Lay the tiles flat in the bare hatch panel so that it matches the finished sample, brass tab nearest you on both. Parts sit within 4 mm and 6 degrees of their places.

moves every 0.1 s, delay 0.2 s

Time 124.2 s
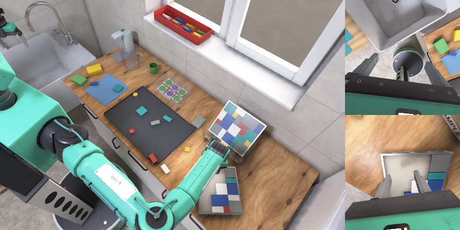C556 R543749343500600499598500520050e491666271 L288693491500600500600500509110e218674443

R467496546501486500500
R467497546500486500497
R467498547500486500500
R468500547500486500497
R469500547500486501500
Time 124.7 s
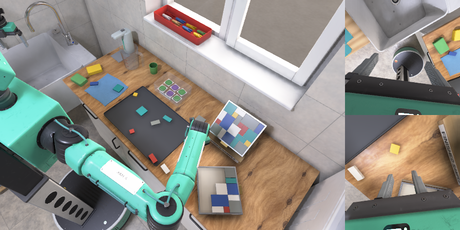C556 R526748367501600500590500544043e499671281 L288693491500600500600500509110e218674443

R470501547500486501496
R470502547501486500500e518514540
R470503547501486500500e516514542
R471503547500486500500e515514546
R471505546500486500500e513514548
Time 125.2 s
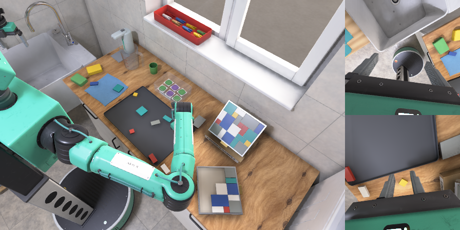C556 R511749392500600500576500565036e508679300 L288693492500600500600500509110e217674443

R472507547501486500500e511513550
R473510545501487500500
R477515540500491500500
R482518532500495500500
R490518518
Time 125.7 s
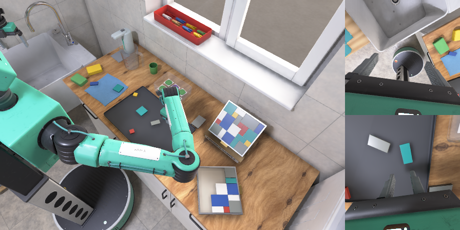C556 R497754416500600500559500581036e513686325 L288693492500600500600500509110e218675443

R496514506501499500500
R499508500
hold
hold
R500499499
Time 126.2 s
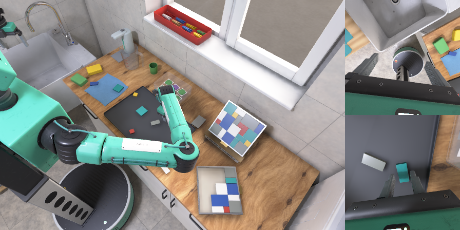C556 R494760421500600500558500582036e513690331 L288694491500600500600500509110e218675443

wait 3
R501499498
hold
R500499499
hold
hold
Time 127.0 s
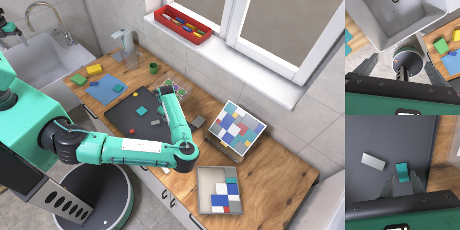C556 R495760421500600500558500582036e513690330 L288694492500600500600500509110e218675443

R500502500e499497503 Le499494499
R499504500
R499506500
R500508499
R500505500
R500504499
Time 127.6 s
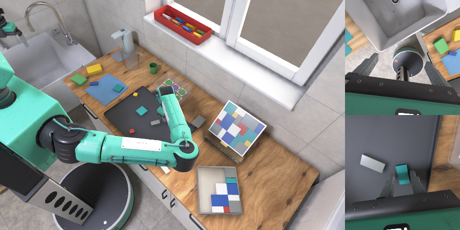C556 R494763421500600500558500582036e513689331 L288694491500600500600500509110e217674443

hold
hold
R499499499500500500484
hold
hold
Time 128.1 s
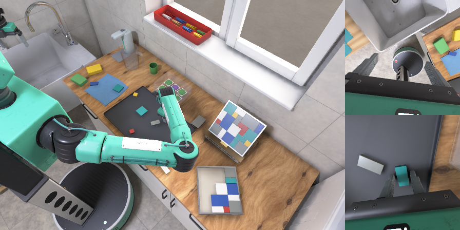C556 R494764421500600500558500582033e513690332 L288694492500600500600500509110e217674443

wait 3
R501494498
R502487496
R508480487500502500500
R515477475500504500500
R523479463500509500500
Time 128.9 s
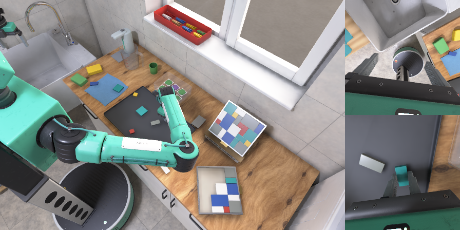C556 R495761420500600500558500582025e513688329 L288694492500600500600500509110e217674443

R529483455500513500500
R533487452500515500500
R534490452500515500500
R534493453500516500500
R533494454500516500500
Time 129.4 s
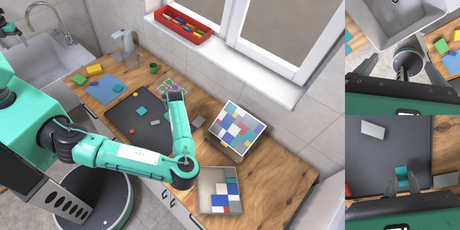C556 R509752400500600500573500569025e510680306 L288693491500600500600500509110e217674443

R534494454500515500500
R534495454499515500500
R534496454499515500500
R535497454500516500500
R536498454500516500500e486493476
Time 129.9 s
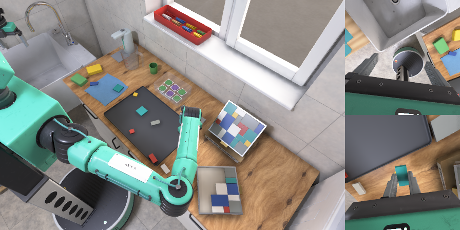C556 R526749376500600500589500546025e503673287 L288693491500600500600500509110e217674443

R537498455500515499500e488495480 Le500499501
R538499457500515499500e490496485
R539500456500515499500
R538504456500515500500
R537506459500515500500
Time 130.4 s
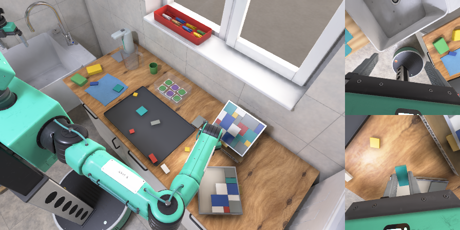C556 R546749353500600500598500520025e497669277 L288693491500600500600500509110e217674443

R532513465500512500500
R526518472499507499500
R515518484499503499500
R505514494
R499507499
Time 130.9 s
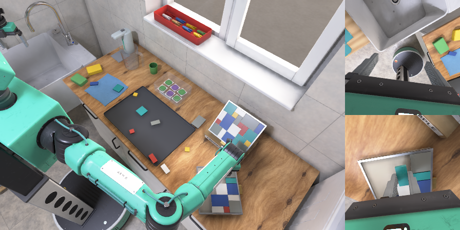C556 R563755335500600500600500500025e497669278 L288693491500600500600500509110e217674443

hold
hold
hold
hold
hold
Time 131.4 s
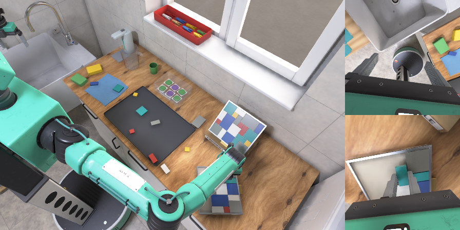C556 R563758335500600499600500500025e497670278 L288693491500600500600500509110e217674443

R499499500
R499499501501500500500
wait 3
R499499498
R498501496
R498502495
R498502497
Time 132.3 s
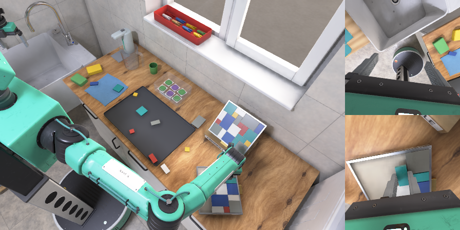C556 R563759335500600500600500500025e497670278 L288693491500600500600500509110e217674443

R499501499
hold
R500500499
R500500498
R501500498
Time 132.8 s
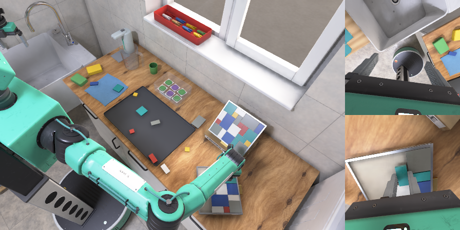C556 R563760334500600500600500500025e497669278 L288693491500600500600500509110e217674443

R501500498
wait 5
R499499498
hold
hold
hold
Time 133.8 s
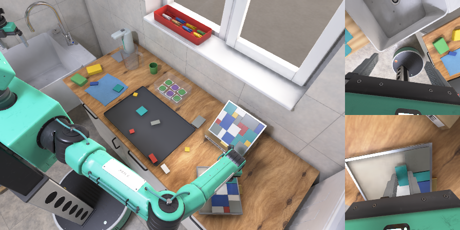C556 R563760334500600500600500500025e497670278 L288693491500600500600500509110e217674443

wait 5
R499499499
hold
hold
hold
hold
R499499499500500500515
R499499499500500500507
hold
R499499500
hold
hold
